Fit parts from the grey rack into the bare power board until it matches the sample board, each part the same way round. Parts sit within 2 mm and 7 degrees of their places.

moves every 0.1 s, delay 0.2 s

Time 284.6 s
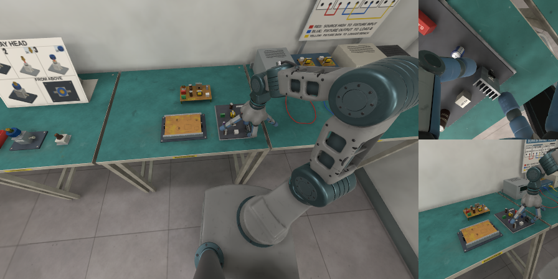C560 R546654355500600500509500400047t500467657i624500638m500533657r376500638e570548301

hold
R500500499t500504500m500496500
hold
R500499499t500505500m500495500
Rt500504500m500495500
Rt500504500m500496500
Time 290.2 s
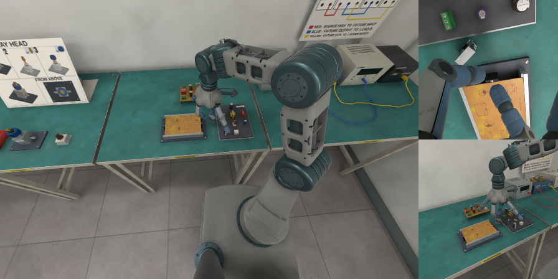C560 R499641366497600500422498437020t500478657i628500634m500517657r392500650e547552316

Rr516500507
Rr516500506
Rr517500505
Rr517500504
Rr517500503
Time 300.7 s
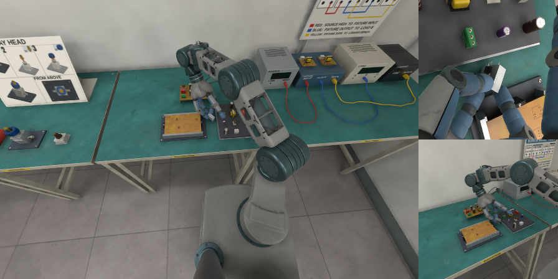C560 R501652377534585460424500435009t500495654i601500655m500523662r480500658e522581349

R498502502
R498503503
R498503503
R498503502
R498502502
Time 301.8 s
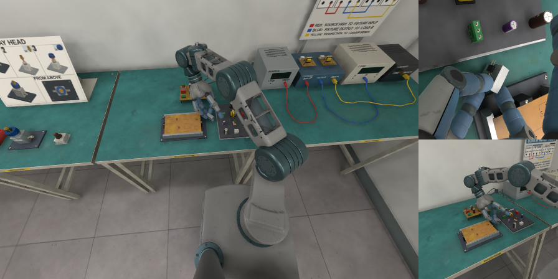C560 R500654379534585460424500435009t500495654i600500655m500523662r480500658e521583350

Rt500496500i492500503m500503500
Rt500496500i492500503m500503500
Rt500494501i492500503m500503500
Rt500493501i492500503m500503499
Rt500493502i492500502m500503500
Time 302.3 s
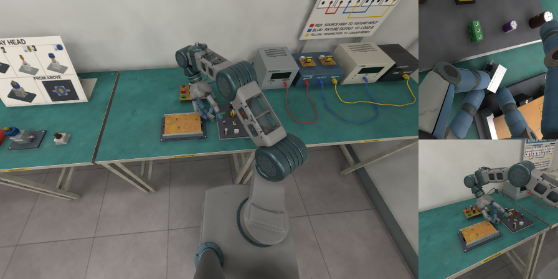C560 R500654379534585460424500435021t500488654i587500660m500528662r480500658e521583350

Rt500492502i492500502m500503500
Rt500492502i492500502m500503499
Rt500493501i492500502m500503499
Ri493500501m500503500
Rm500503499
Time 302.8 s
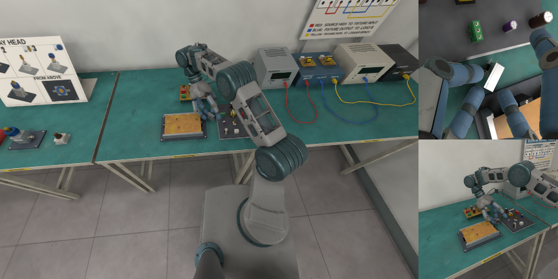C560 R500654379534585460424500435037t500476657i576500664m500532662r480500658e521583350

R500499501i496500500m500503499
R499496502i496500500m500503499
R498493502i496500500m500502499
R498491503i496500500m500500499
R498490502i496500500m500499499
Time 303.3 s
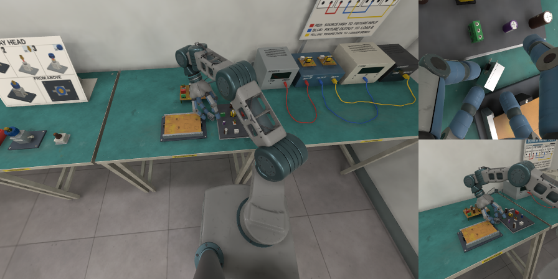C560 R500653379534585460424500435044t500473657i568500665m500536660r480500658e520582350

R498489502501499501500i496500500m500498499
R499489500504498504500i496500500m500498499
R500489499506497506500i496500500m500498499
R502489497508497508500
R503490497509496510500i497500500m500498498
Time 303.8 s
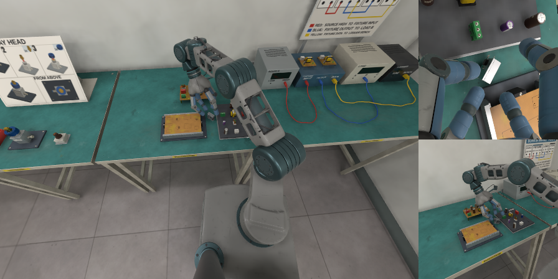C560 R499647380532588464425500434042t500473657i562500665m500535659r480500658e523578347

R504492496510495511500m500499499
R504494496510495512500i498500500
R504496495510495512500
R504497495510496512500i498500499
R503499496509496511500
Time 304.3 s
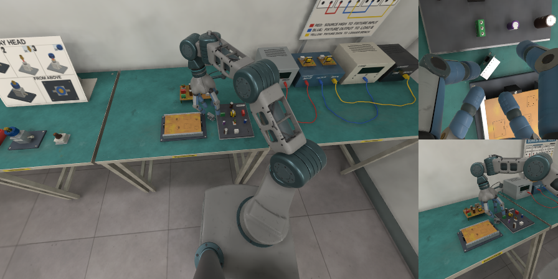C560 R500643379517597482431499428040t500473657i559500665m500533658r480500658e538577338

R502500497508496509500i498500499
R501501498506497507500i497500499
R501501498504498505500i496500499
R501501499502499503500i496500499
Ri496500499
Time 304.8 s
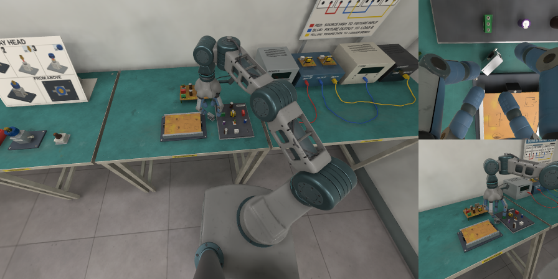C560 R500643378502600498436500423040t500473657i555500663m500533658r480500658e547586329

R500501500500500501500i496500499
Ri496500499
Ri496500499
Rt500503500i533500498m500495500r464500507
R500501500i575500476r396500480
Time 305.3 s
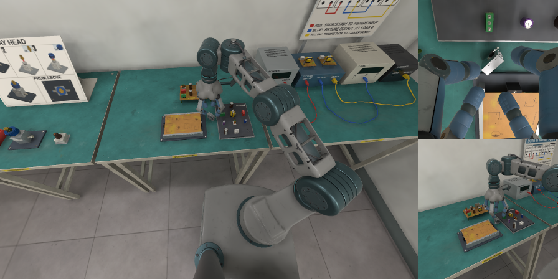C560 R500643377500600499437499423040t500473657i549500662m500533658r480500658e547586329

R500502500m500495500r403500478
R500503500m500495500
R500505500t500501500i514500490m500497499
R500506500t500505498i500500501m500493497r498500498
R500506500t500501500i502500499m500498499r498500498
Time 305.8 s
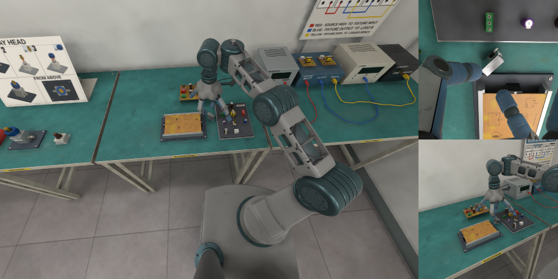C560 R500644377500600499437499423031t500476657i621500640m500526658r380500642e547588329

R500506500t500502499i498500502m500494498r501500501
R500505500t500502499i495500504r507500505
R500504500t500498501i502500498m500503502r498500498
R500503500m500504502
hold
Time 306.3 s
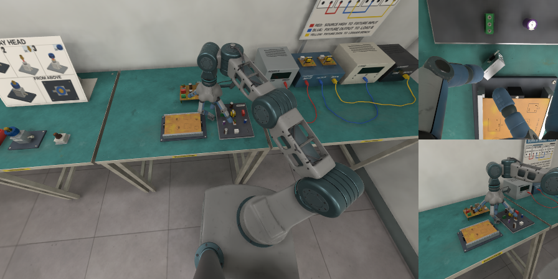C560 R500647377500600499437499423021t500480656i620500642m500520655r381500643e547590329

Rm500501501
Rt500499500
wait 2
R500501500t500502500i499500500m500497499r500500501
R500503500t500505498i495500504m500492497r505500504
R500504500t500501499i500500501m500497499r500500501
R501505500t500503499i499500501m500495498r503500503
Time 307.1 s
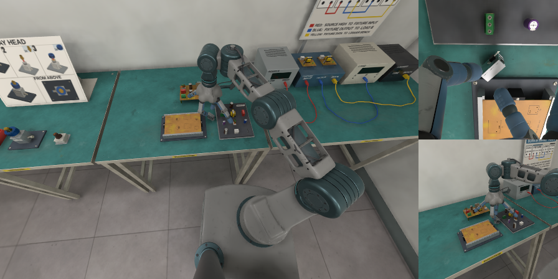C560 R500648377500600499437499423026t500477657i623500638m500523657r376500638e547591329

R501506500t500499501i502500498m500501501r498500498
R500506499t500502500i497500503m500496499r502500502
R500506499501499500500t500503499i494500505m500496498r504500504
R500506500t500499501i502500498m500503502r498500498
R500505500m500505502
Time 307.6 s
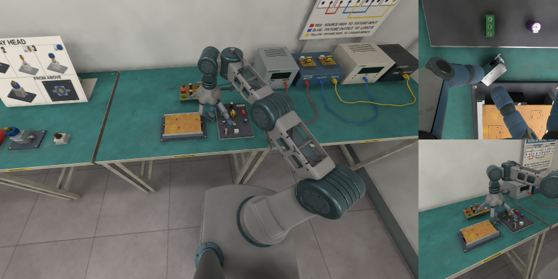C560 R500651377500600499437499423018t500480656i621500640m500517656r378500640e547595329

R500506500i505500496
R500506500
R500506500
R500506500
R501506500
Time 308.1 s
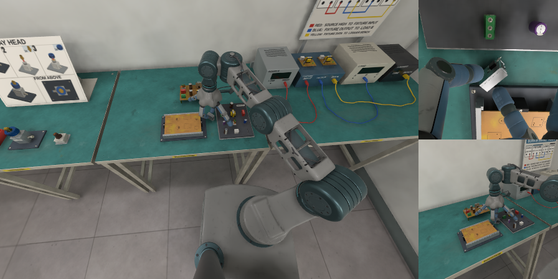C560 R500654377500600500437500422023t500479657i624500638m500521657r376500638e547598329

R501505500
R500504499
hold
hold
hold
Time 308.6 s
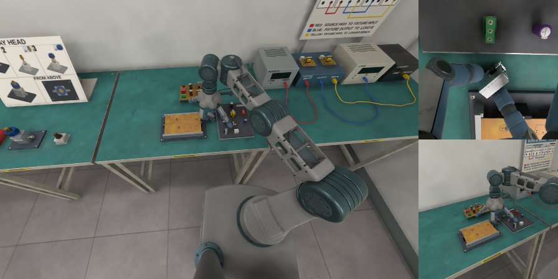C560 R501657377500600500437500422023t500479657i624500638m500521657r376500638e547601328

Rt500505500m500496500
hold
Rt500505500m500496500
Rt500505500m500495500
Rt500505500
Rt500501500m500495500
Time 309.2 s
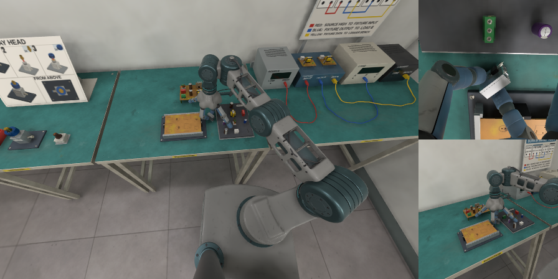C560 R501657377500600500437500422013t500485658i624500638m500517657r376500638e547601328

Rt500503498i499500501m500496498r501500500
Rt500506496i496500504m500492495r504500503
Ri493500506m500493496r507500506
Rt500506497i493500506m500492496r507500505
Ri493500505r507500505
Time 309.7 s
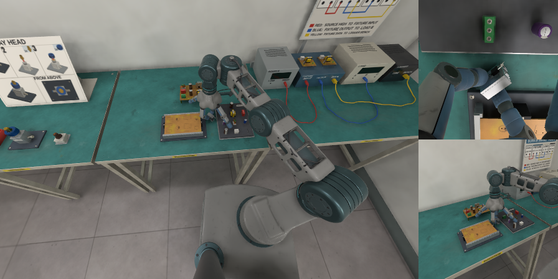C560 R501657377500600500437500422010t500487657i621500641m500515657r380500641e547601328

Rt500505498i493500505r507500505
Ri493500505r506500504
Ri493500505m500491496r505500504
R500499500i493500505r505500504
R501499500i495500503r505500503
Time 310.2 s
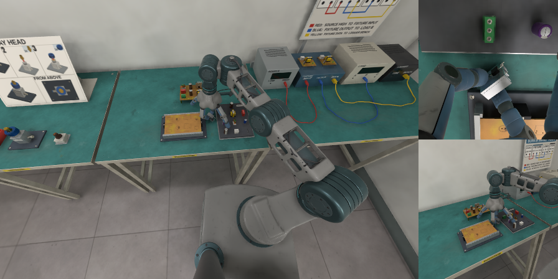C560 R501657377500600500437500422010t500487657i610500649m500515657r389500648e547601328

R501498500i498500501r507500504
R502497499
R502497498i499500500
R502497498i498500501
R502497499
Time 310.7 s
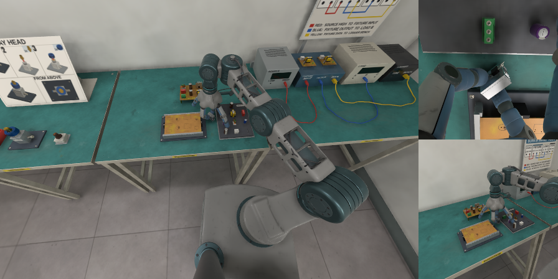C560 R501656377500600500437500422010t500486657i605500652m500515657r397500653e548600328

R502498499i497500501
R502498498
hold
R501499499
hold
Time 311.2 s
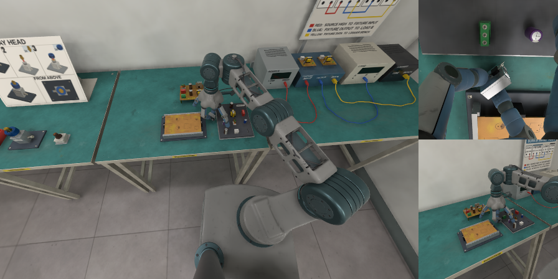C560 R502654376500600500437500422010t500486657i602500653m500515657r397500653e549598327

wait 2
R500497500
R500493500
R500488500
R500485500
R500484500
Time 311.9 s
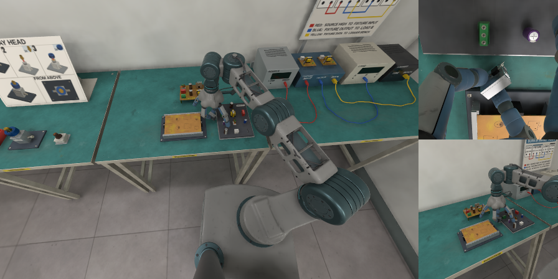C560 R502653376500600500437500422010t500486657i602500653m500515657r397500653e549596327

R500485500
R499488499500501499500
R497491498500503499500
R494495496500507500500
R491498494499510501500
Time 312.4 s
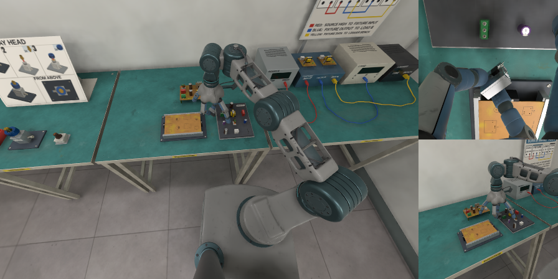C560 R502645375500600500436500423010t500486657i602500653m500515657r397500653e548589327

R489500492499512501500
R487500491499513500500
R486500489500514500500
R484500488500514500500
R485500488500514501500
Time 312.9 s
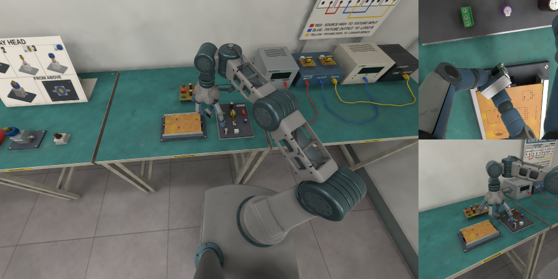C560 R497644372500600499422499437010t500486657i602500653m500515657r397500653e545587324

R484500488499514501500
R485499488499515501500
R485499489499515500500
R486500490499514500500
R486500490500513501500
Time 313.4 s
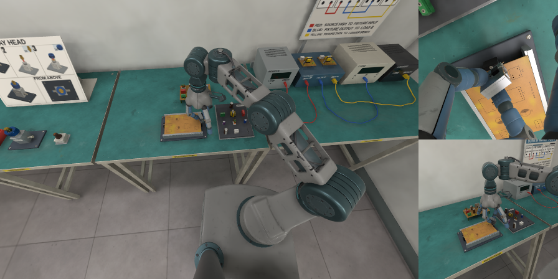C560 R489644366498600498408498460010t500486657i602500653m500515657r397500653e542585320

R488501491500512501500
R491503493500511500500e495495494
R493506496499508500500
R496507497500505500500
R498505499
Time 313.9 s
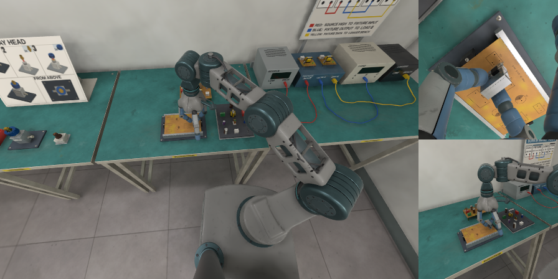C560 R482644361497600498402497482010t500487657i602500653m500515657r397500653e539581317

R499505499
R500503500
hold
hold
hold
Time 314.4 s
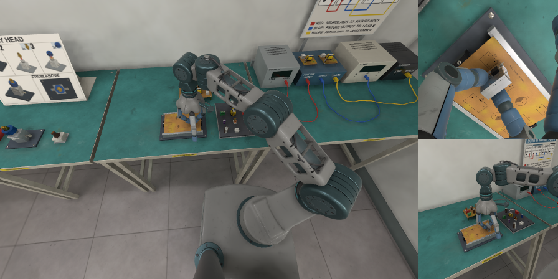C560 R481646360497600498401497485010t500486657i602500653m500515657r397500653e538582316

R500500500500501500500
hold
hold
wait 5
R500499499t500504499i501500500
R500499497i502500499m500492496r499500499
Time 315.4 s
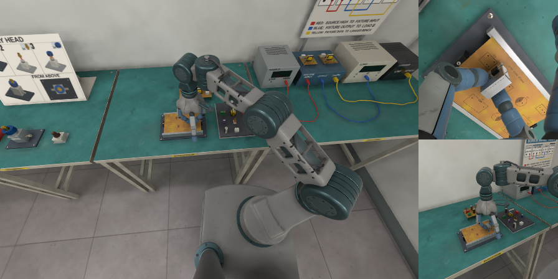C560 R481646360497600498401497486010t500486657i602500653m500515657r397500653e539582316

R500499494i504500498r497500499
R501499490t500504498i504500498m500493497r496500498
R501499485i504500498m500494497r496500498
R502499482i504500498r497500498
R501500481i503500498r497500498
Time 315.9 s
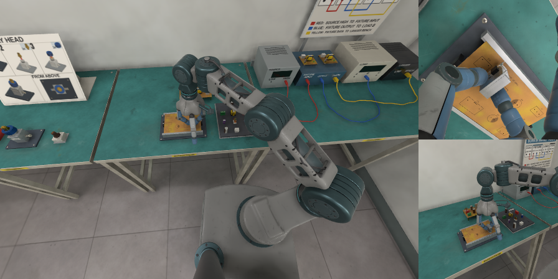C560 R482645356497600498401497486010t500486658i606500651m500515657r394500651e539582313

R501500482i503500498
R501500486r498500499
R501501490r498500499
R501502494499500500500
R501502496i501500499
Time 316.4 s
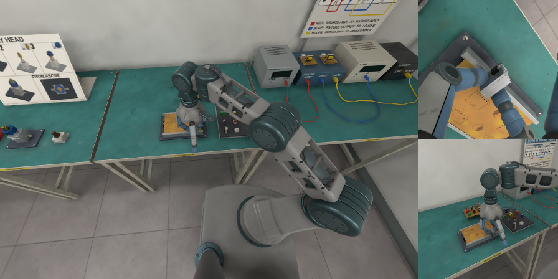C560 R482645348497600498401497486010t500486658i610500649m500515657r390500649e540581305

hold
R500501499
R500501499
R500501498
R500501497501500500500
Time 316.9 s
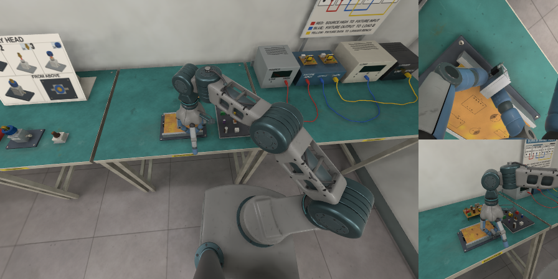C560 R482646347497600498401497486010t500486658i611500648m500515657r389500649e541580304

hold
R500501498501500500500e500497493
R500502499501500500500
R501502498501500500500e500494494
R501502497501500500500
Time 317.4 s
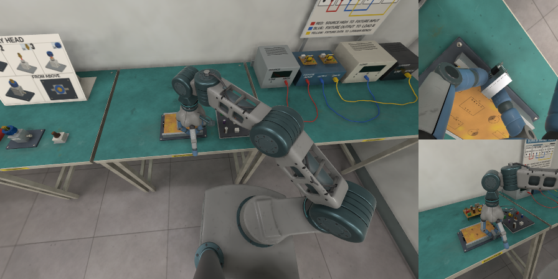C560 R482647346497600499401497485010t500486658i611500648m500515657r389500649e540580302

hold
R500501498501500500500
hold
hold
hold
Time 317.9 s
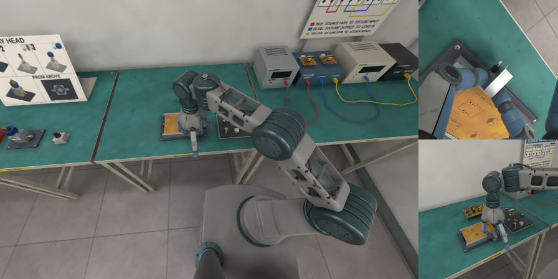C560 R483648345497600501401497485010t500486658i611500648m500515657r389500649e540578299

hold
Re501495502
R500501500
Re501494502
R500501499
R500502499e501495501
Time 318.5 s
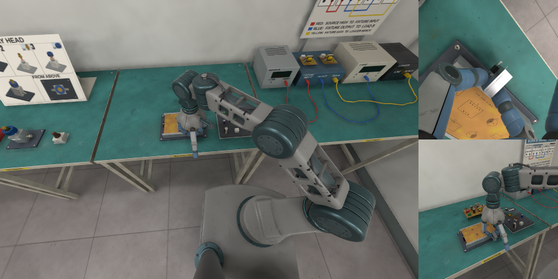C560 R483648345497600501401497485010t500486658i611500648m500515657r389500649e541576300

R500502498
R500501499e501495501
R500502499
R500502499e501495502
R500502499
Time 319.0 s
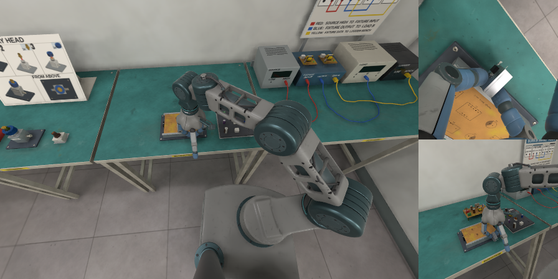C560 R482649344497600501401497485010t500486658i611500648m500515657r389500649e541574300

R500501499e501495502
R500501500
R500501500e500495502
R500502499
hold
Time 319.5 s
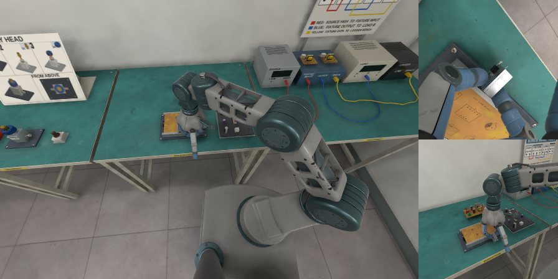C560 R482649344497600501401497485010t500486658i611500648m500515657r389500649e541571301

R501501500e500496502
hold
hold
hold
R500497499
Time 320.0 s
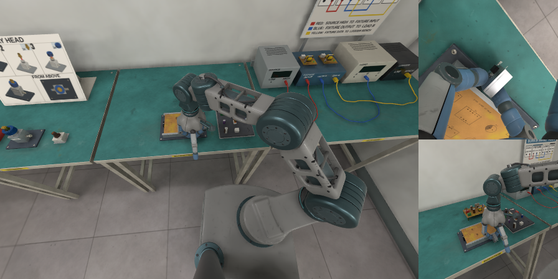C560 R483650344497600501401497485010t500486658i611500648m500515657r389500649e542570302

R500495499
R500494499e501493502
R500494500
R500494501
R500494501e501494504
R500496503
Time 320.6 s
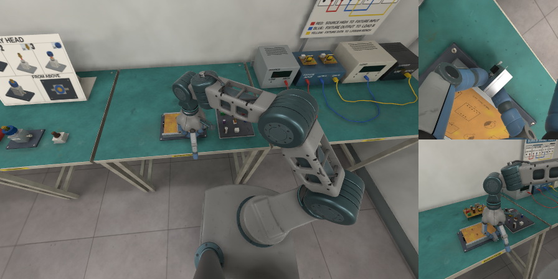C560 R483647344497600501401497485010t500486658i611500648m500515657r389500649e542568302

R499497505
R499498505m500495498r499500499e499497505
R500500504
R500502503
R500502501e500496503
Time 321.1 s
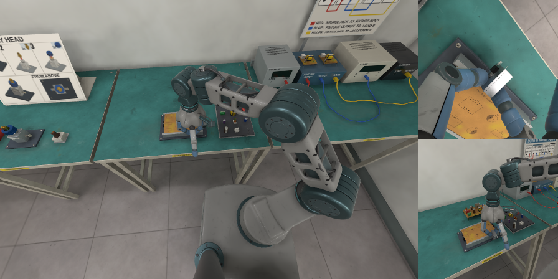C560 R482646346497600501401497485010t500486658i611500648m500515657r389500648e542565305

R500502500
hold
hold
R500501499
hold
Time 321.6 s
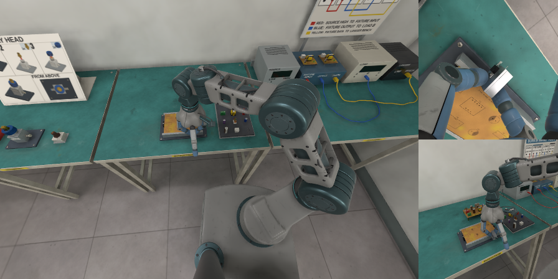C560 R482646346497600501401497485010t500486658i611500648m500515657r388500648e542564306

R500501498
R500501498
R500502498
hold
R500502499
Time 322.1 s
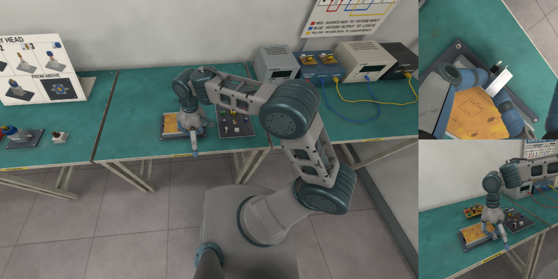C560 R482647345497600501401497485010t500487658i611500648m500515657r388500648e542564305

R500502498
R500503498
hold
R501502499
hold
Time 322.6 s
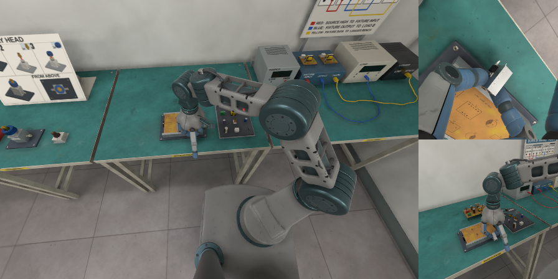C560 R482648345497600501401497485010t500487658i611500648m500515657r388500648e542564305

hold
R500501500
hold
hold
hold
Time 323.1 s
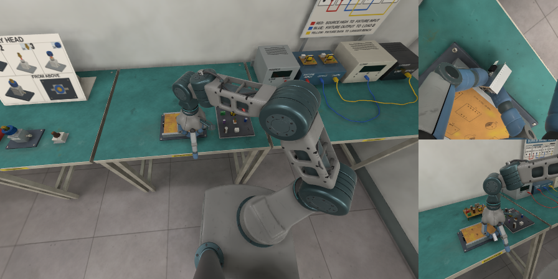C560 R483649344497600501401497485010t500487658i611500648m500515657r388500648e542564305

R500498500
R500495500
R500493499
R499492499
R498492500
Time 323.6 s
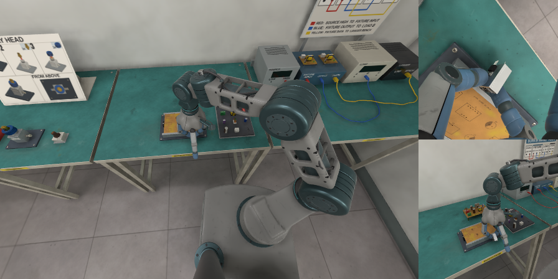C560 R483648344497600501401497485010t500487658i611500648m500515657r388500648e542564304

R497491501
R496490502501500500500
R494490503503500500500
R492491505505500500500
R490492505507500500500
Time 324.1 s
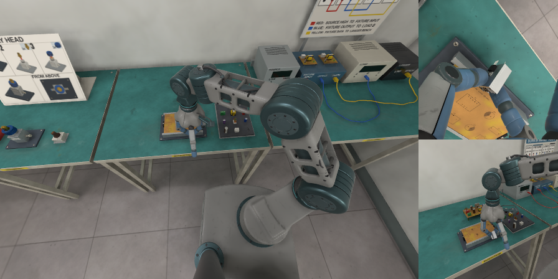C560 R481643345497600502401497486010t500487658i611500648m500515657r388500648e542563304

R488494507509500500500e493494496
R488495509511501501500
R488497511512501501500
R488498510512500500500
R488500510513500500500e488496496
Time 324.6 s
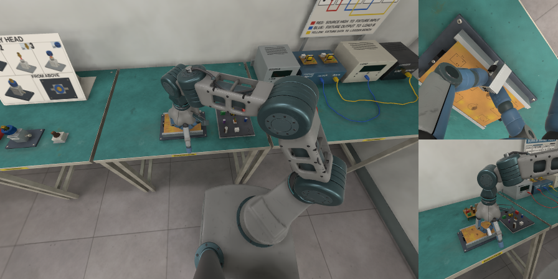C560 R476639349495599516401498486010t500487658i611500648m500515657r388500648e538560302

R490501511513501500500
R493502509513501500500
R494503508512501500500e492497497
R496504506510500500500
R497504505509500501500
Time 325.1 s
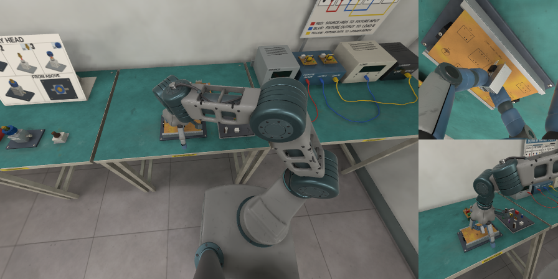C560 R470640355496593537401501487010t500487658i611500648m500515657r388500648e533560300

R499504502507500501500e496498498
R499503501504500500500
R499503501
R500502500
hold
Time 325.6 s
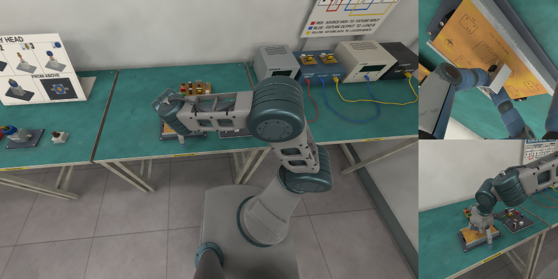C560 R469641357495588548401502487010t500487658i611500648m500515657r388500648e531559300

hold
hold
R500501500
hold
R500502500501501500500
hold
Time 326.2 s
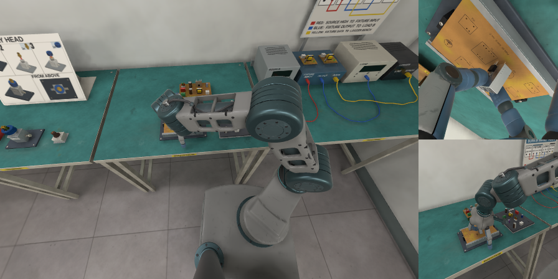C560 R469642357495588548401502487010t500487658i611500648m500515657r388500648e531559300

R500501498500500500500
hold
R501501498
R500501497
R500501497
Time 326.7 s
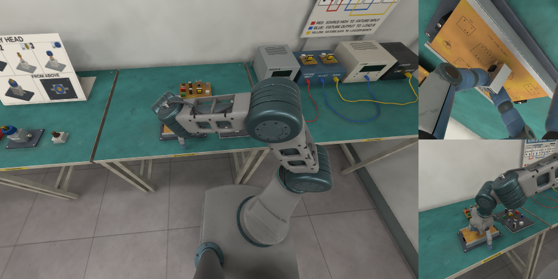C560 R469642357495587549401502487010t500487658i611500648m500515657r388500648e531559299

R501501497e500496501
R501501497
R500501497
R500501498498500500500
R500500500496500500500
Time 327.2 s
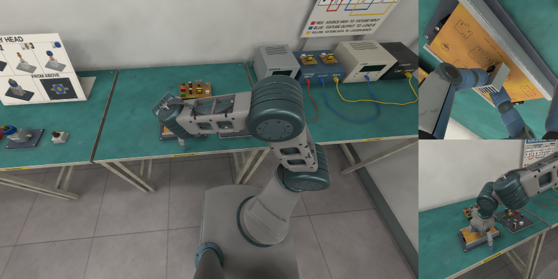C560 R469642355495587549401501487010t500487658i611500648m500515657r388500648e531558299

R500500502494500499500
R500500502492500499500
R500499502491500499500
R501499502490500499500
R500500502489500499500
